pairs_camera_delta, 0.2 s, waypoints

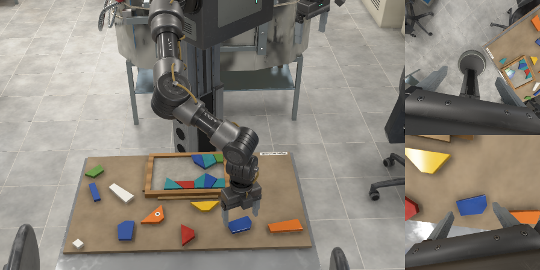R 115 248 1500, 3 79 61, 92 -26 30, 89. L 354 -332 1621, 2 79 61, -75 42 -51, 110. Base. Camera 1172, -2 -79 -61

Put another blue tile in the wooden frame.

R: position x=+0 y=+8 z=+6 rotation rx=+0.0 ry=-0.3 rz=-0.2 | L: position x=+0 y=+0 z=+0 | base forward=+0 left=+0 turn_left=+0.0
